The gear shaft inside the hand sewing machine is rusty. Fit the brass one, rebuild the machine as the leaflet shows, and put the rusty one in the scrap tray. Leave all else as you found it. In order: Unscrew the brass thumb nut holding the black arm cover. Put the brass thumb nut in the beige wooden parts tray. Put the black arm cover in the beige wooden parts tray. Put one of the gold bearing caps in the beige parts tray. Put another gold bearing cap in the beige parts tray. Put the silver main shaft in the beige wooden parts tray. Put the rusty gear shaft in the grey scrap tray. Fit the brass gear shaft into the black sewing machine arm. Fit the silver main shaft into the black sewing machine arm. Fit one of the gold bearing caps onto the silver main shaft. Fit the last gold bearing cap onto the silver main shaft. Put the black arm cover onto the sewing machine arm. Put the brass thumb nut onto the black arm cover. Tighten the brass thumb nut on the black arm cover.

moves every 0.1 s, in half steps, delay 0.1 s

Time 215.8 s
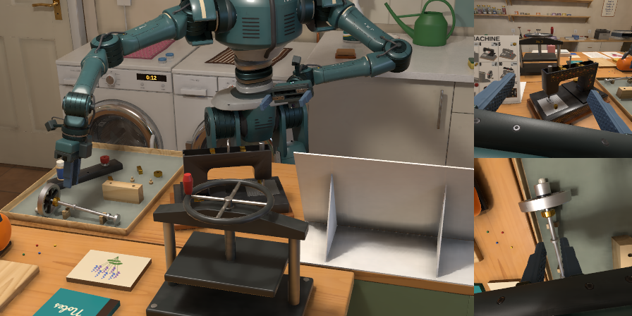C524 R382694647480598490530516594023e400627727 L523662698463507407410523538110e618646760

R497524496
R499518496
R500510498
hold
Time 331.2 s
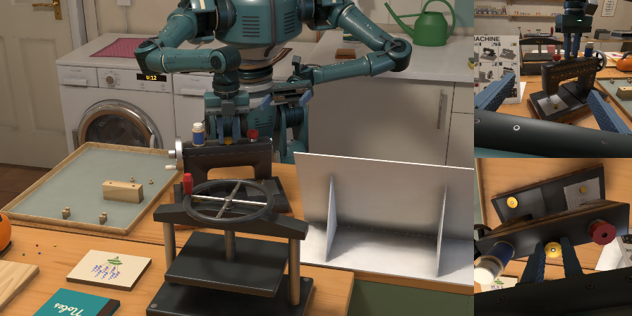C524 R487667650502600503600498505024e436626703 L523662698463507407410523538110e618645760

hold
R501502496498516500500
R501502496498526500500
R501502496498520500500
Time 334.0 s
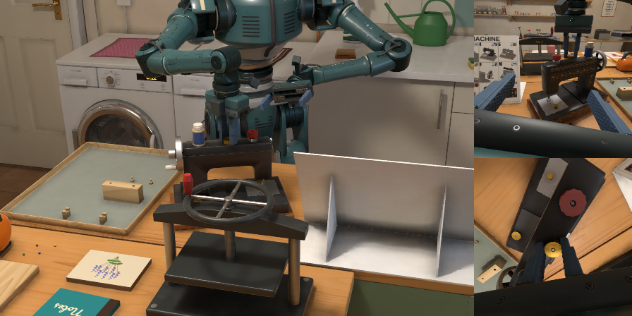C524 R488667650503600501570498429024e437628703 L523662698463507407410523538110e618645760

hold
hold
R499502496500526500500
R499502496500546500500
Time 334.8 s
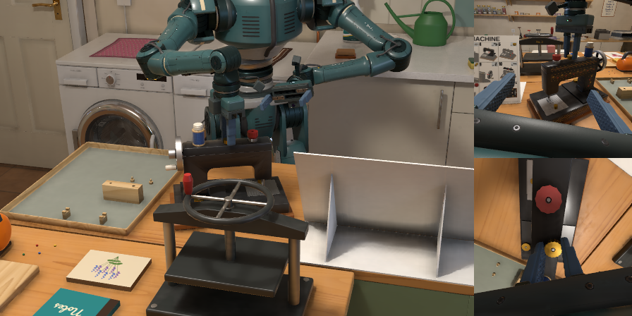C524 R488667650503600500542498409024e437628703 L523662698463507407410523538110e618645760

hold
hold
hold
hold
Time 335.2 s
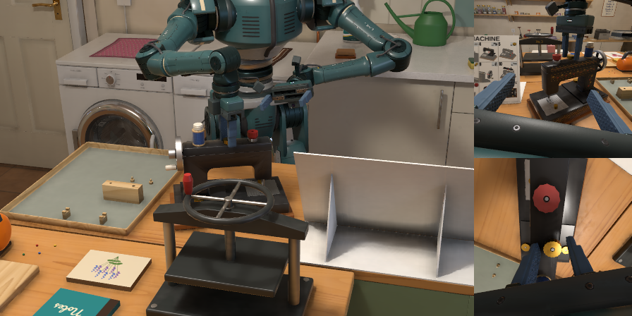C524 R488667650503600499540498409040e437629703 L523662698463507407410523538110e618645760

hold
R500488500500500500504
R500472500500500500516
R502452500500496500500
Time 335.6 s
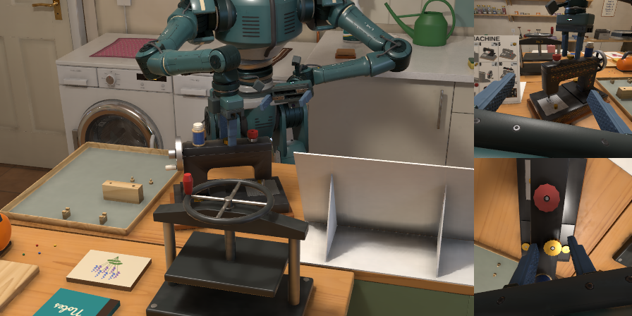C524 R488666650503600499540498408048e437628703 L523662698463507407410523538110e618645760

R500438502500490500524
R498422502500480500500
R495418507500472500516
R485444520500466502500
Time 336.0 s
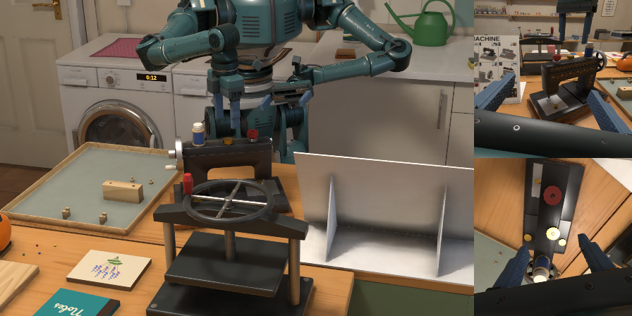C524 R487651650504600499550497413078e438622701 L523662698463507407410523538110e618645760

R473478535502464502503
R468498540502462500500
R472500541500462498503
R472498543500464500500
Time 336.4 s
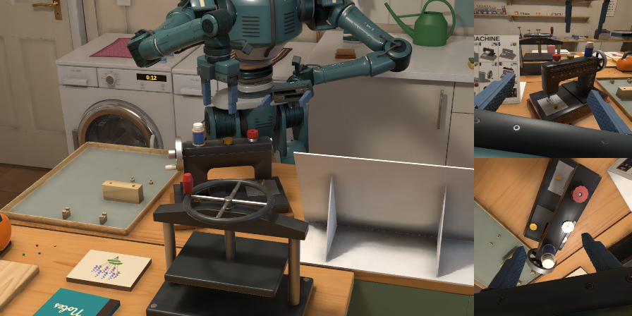C524 R483646656503600500569498427084e432620703 L523662698463507407410523538110e618645760

R470500544502464500503
R470500542502462500500
R470496540500464500504
R468494540500464500500
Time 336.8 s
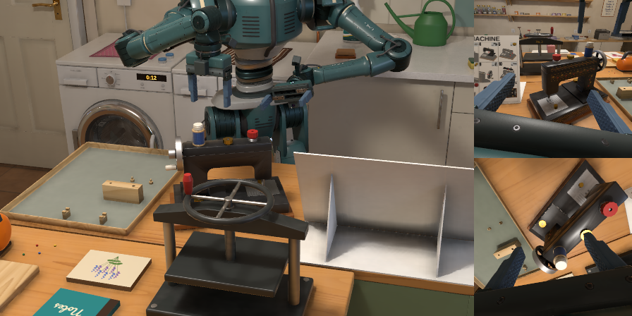C524 R476646666503600501588498452094e422621708 L523662698463507407410523538110e618645760

R466494540502464500503
R468496540502464500500
R470496542500464500503
R470496542500464500500
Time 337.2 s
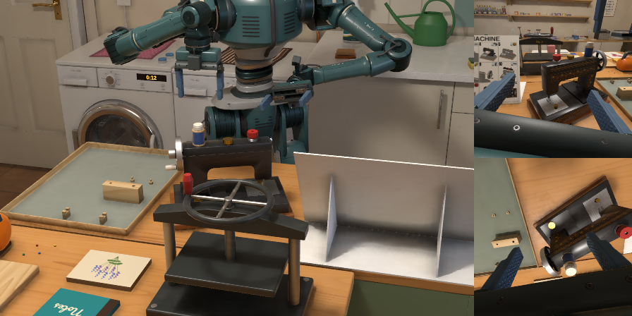C524 R469645675503600502597498478100e414621713 L523662698463507407410523538110e618645760

R470496542502462500504
R468498540502462500500
R468500540500464500503
R470500542500464500500
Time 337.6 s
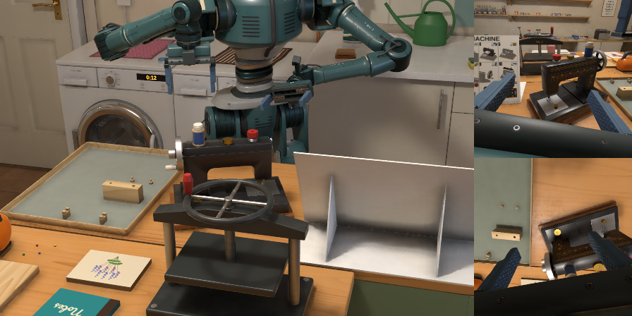C524 R462644684502600502600498506107e406620720 L523662698463507407410523538110e618645760

R472498543500464500500
R475496537502468500500
R478494531502474500503
R483496522500480500500
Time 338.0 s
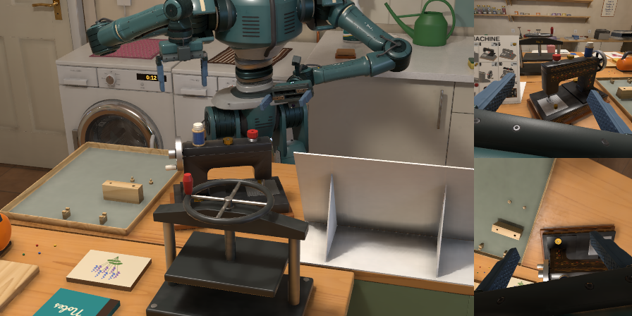C524 R456643692501600503595498530110e398618728 L523662698463507407410523538110e618645760

R488500515500486500500
R493502507500492500500
hold
R500500500
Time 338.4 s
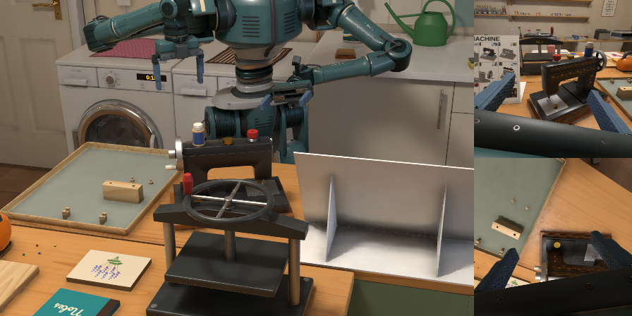C524 R454643695501600503592498539110e395617732 L523662698463507407410523538110e618645760

hold
hold
hold
hold
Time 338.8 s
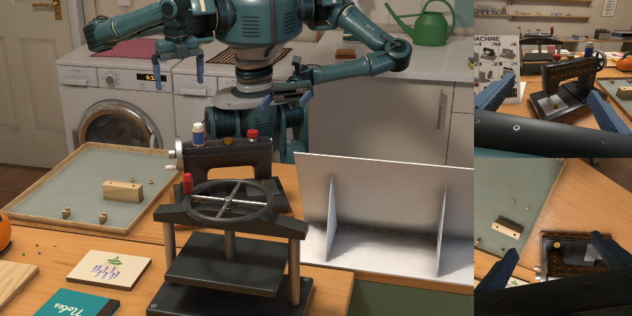C524 R454643695501600503592498539110e395617733 L523662698463507407410523538110e618645760

hold
hold
hold
hold
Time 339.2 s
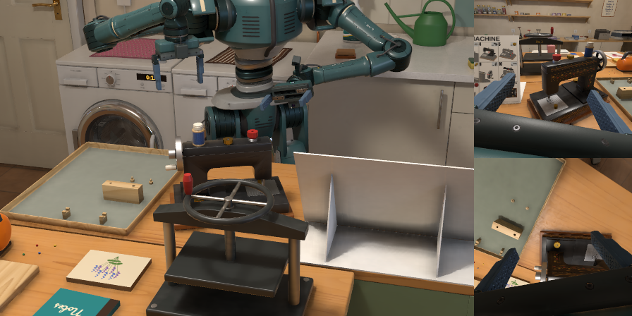C524 R454643695501600503592498539110e395617732 L523662698463507407410523538110e618645760

done
